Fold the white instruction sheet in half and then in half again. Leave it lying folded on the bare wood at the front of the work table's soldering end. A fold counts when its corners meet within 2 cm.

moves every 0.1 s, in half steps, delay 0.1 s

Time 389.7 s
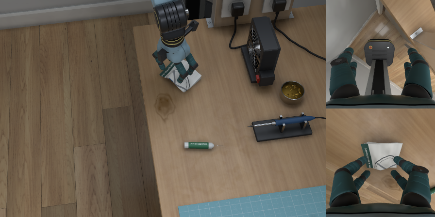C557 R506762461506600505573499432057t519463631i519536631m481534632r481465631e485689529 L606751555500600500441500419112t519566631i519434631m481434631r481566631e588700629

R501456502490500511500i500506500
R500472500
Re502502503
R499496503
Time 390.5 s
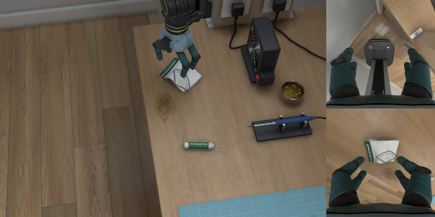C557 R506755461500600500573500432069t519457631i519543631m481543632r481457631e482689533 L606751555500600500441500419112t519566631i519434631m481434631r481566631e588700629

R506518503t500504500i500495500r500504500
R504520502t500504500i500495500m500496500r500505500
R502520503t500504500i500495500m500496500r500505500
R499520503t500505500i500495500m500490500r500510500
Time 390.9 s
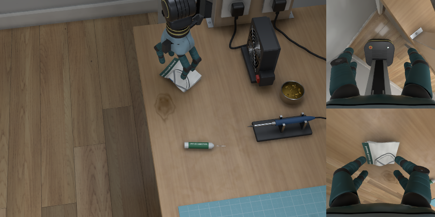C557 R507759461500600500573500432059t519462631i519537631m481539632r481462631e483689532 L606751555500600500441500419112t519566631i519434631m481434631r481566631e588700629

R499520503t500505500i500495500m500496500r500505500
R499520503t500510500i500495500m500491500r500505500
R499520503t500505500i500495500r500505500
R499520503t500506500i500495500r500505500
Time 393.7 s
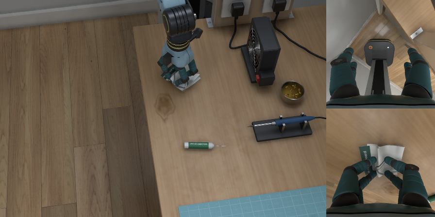C557 R508772461500600500573500432016t519484630i519515630m481517630r481483630e488691531 L606751555500600500441500419112t519566631i519434631m481434631r481566631e588700629

R499468503t500493501i500509501m500508501r500492501
R499456503t500490500i500512500m500511500r500489500
R499448503t500495500i500506500m500506500r500494500
R499444503t500491500i500510500m500510500r500490500
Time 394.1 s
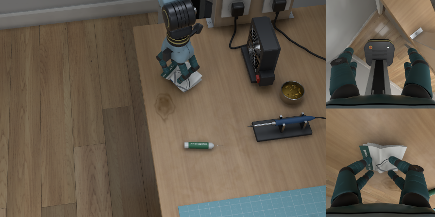C557 R507766461500600500573500432038t519473631i519527631m481527631r481473631e486691532 L606751555500600500441500419112t519566631i519434631m481434631r481566631e588700629

R501444502t500495500i500505500m500506500r500495500
R500452500t500491500i500509500m500509500r500491500
R498464501
R499480503
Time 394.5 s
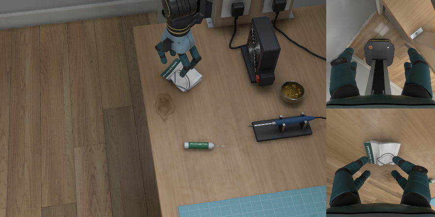C557 R507757461500600500573500432054t519464631i519535631m481535631r481465631e483689533 L606751555500600500441500419112t519566631i519434631m481434631r481566631e588700629

R499490503
hold
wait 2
R499502503t500502500i500497500m500497500r500503500
R500506504t500506499i500491499m500491499r500509499
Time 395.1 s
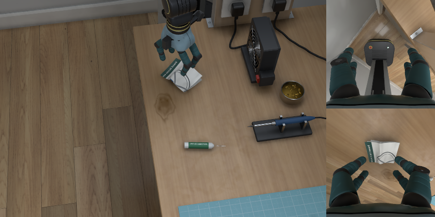C557 R507755461500600500573500432060t519462631i519538631m481538631r481462631e482689533 L606751555500600500441500419112t519566631i519434631m481434631r481566631e588700629

R500508504t500505500i500495500m500495500r500505500
R499508503t500505500i500495500m500495500r500505500
R499508503500502500500t500505501i500496501m500496501r500504501
R501508502500504500500t500505500i500496500m500495500r500505500
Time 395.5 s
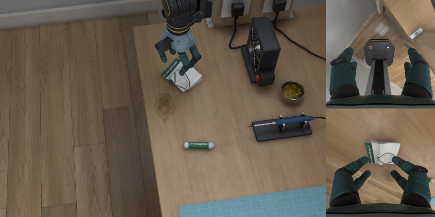C557 R507757461500600500573500432049t519467631i519532630m481532631r481468631e482689533 L606751555500600500441500419112t519566631i519434631m481434631r481566631e588700629

R499508503t500505500i500496500m500495500r500505500
R499508503t500505500i500495500m500495500r500505500
R499508503t500505500m500495500r500505500
R500506504t500505500i500495500m500495500r500505500
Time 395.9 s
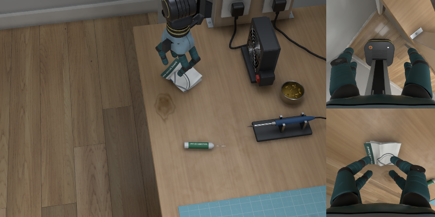C557 R507759461500600500572500430039t519473631i519528631m481527631r481473631e483689533 L606751555500600500441500419112t519566631i519434631m481434631r481566631e588700629

R500506504t500505500i500496500m500495500r500505500
R499508503t500505500i500490500m500495500r500505500
R499508503t500505500i500496500m500495500r500505500
R499508503t500505500i500491500m500494500r500505500
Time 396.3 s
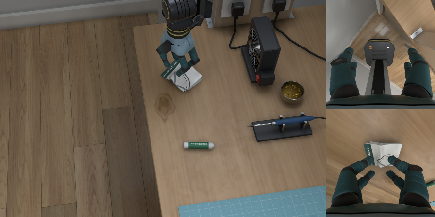C557 R507760462500600500572500430027t519479631i519522631m481521631r481479631e483690533 L606751555500600500441500419112t519566631i519434631m481434631r481566631e588700629

R499508503t500505500i500496500r500505500
R499508503t500505500i500496500m500495500r500505500
R499508503t500505500i500496500m500495500r500505500
R499508503t500505500i500496500m500495500r500505500
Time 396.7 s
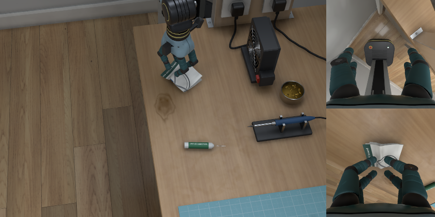C557 R507762462500600500572500430014t519485631i519515631m481516631r481484631e484690532 L606751555500600500441500419112t519566631i519434631m481434631r481566631e588700629

R499508503t500505500i500496500m500495500r500505500
R500508504t500505500i500496500m500495500r500505500
R500512504t500505500i500496500m500495500r500505500
R500518504t500505500i500496500m500495500r500505500
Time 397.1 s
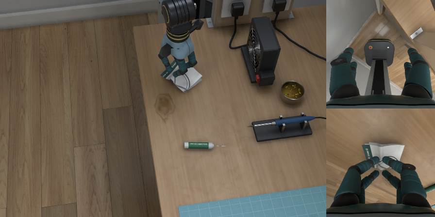C557 R507764462500600500572500430004t519491631i519511631m481510631r481490631e484690532 L606751555500600500441500419112t519566631i519434631m481434631r481566631e588700629

R502522503i500496500m500495500r500505500
R502522503i500495500
R502518503t500504498i500495498m500495498r500506498
R500516504t500509496i500488494m500488494r500512494
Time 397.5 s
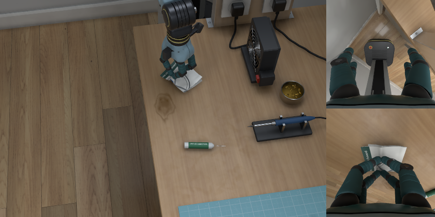C557 R508767462500600500572500430000t518494632i519508631m481507632r481493632e486691532 L606751555500600500441500419112t519566631i519434631m481434631r481566631e588700629

R499512503t500513494i500483491m500482491r500518491
R499510503m500483491
R499506503r500517491
hold
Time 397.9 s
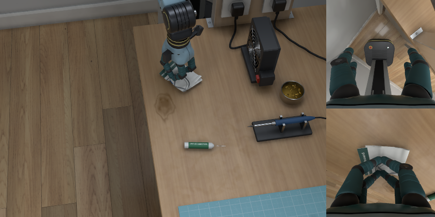C557 R508770462500600500572500430000t518496631i519507631m481505631r481495631e486691532 L606751555500600500441500419112t519566631i519434631m481434631r481566631e588700629

hold
hold
R501490502t500511495
R501478502t500506496i500488494m500489494r500511494
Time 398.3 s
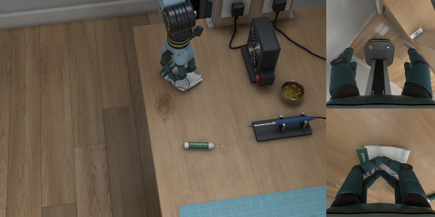C557 R508771462500600500572500430000t518496631i519507631m481505631r481495631e487691532 L606751555500600500441500419112t519566631i519434631m481434631r481566631e588700629

R499468503t500496499i500500498m500501498r500499498
R499464503t500494500i500503500m500505500r500495500
R498460501t500486500i500512500m500513500r500487500
R497456499t500493501i500507501m500507501r500493501
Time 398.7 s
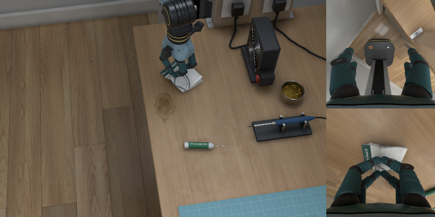C557 R508765462500600500572500430001t519492631i519508630m481508630r481492631e485691533 L606751555500600500441500419112t519566631i519434631m481434631r481566631e588700629

R496456498t500487500i500513500m500513500r500487500
R495460499t500492500i500509500m500509500
R497474499
R498486501
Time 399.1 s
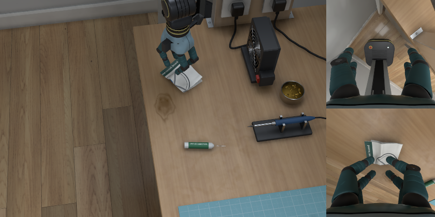C557 R507758462500600500572500430026t519478631i519521631m481521631r481479631e482689533 L606751555500600500441500419112t519566631i519434631m481434631r481566631e588700629

hold
hold
hold
R499482503t500495500i500505500m500505500r500494500
R499464503t500494500i500506500m500506500
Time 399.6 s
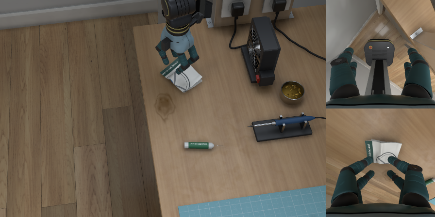C557 R507757462500600500572500430030t519477631i519523631m481523631r481477631e482689533 L606751555500600500441500419112t519566631i519434631m481434631r481566631e588700629

R501452502t500490500i500510500m500510500r500490500
R499452503t500495500i500505500m500505500r500495500e495498503
R501454502t500490500i500511500m500511500r500489500
R499456503t500495500i500506500m500506500r500494500
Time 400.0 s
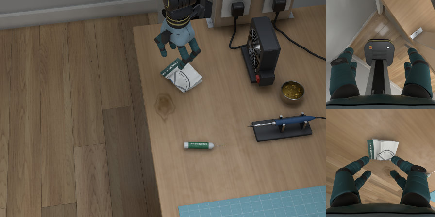C557 R507749461500600500572500430047t519468631i519531631m481531631r481469631e480688533 L606751555500600500441500419112t519566631i519434631m481434631r481566631e588700629

R499456503t500488500i500513500m500512500r500488500
R499458503t500495500i500505500m500505500r500495500
R499462503t500488500i500513500m500513500r500487500
R501466502t500495500i500505500m500506500r500494500
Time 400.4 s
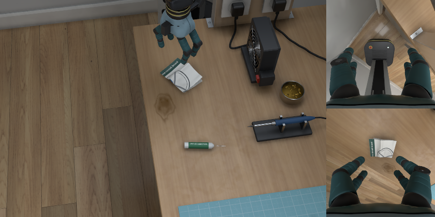C557 R507742462500600500572500430067t519458631i519541631m481541631r481459631e479687533 L606751555500600500441500419112t519566631i519434631m481434631r481566631e588700629

R501470502t500488500i500513500m500514500r500487500
R500474500t500495500i500506500m500506500r500494500
R498478501t500488500i500514500m500513500r500487500
R499482503t500495500i500506500m500506500r500494500
